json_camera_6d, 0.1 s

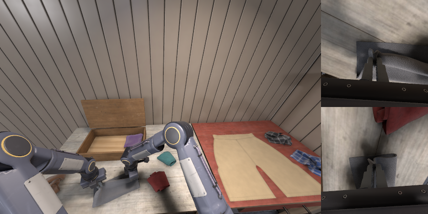R -163 437 677, 0 83 56, 37 52 -77, 6. L -359 461 633, 0 83 56, 91 -23 34, 7. Base. Camera 796, 0 -83 -56
{"right": {"position": [-0.163, 0.437, 0.677], "rotation": [0.928, -0.204, 0.311, 0.372, 0.518, -0.770], "gripper": 0.006}, "left": {"position": [-0.359, 0.461, 0.633], "rotation": [-0.415, -0.509, 0.754, 0.910, -0.233, 0.343], "gripper": 0.007}, "base": [0.000, 0.000, 0.000]}

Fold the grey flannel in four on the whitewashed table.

{"right": {"position": [-0.167, 0.442, 0.692], "rotation": [0.920, -0.218, 0.326, 0.392, 0.519, -0.759], "gripper": 0.008}, "left": {"position": [-0.363, 0.469, 0.647], "rotation": [-0.416, -0.511, 0.752, 0.909, -0.233, 0.345], "gripper": 0.005}, "base": [0.000, 0.000, 0.000]}
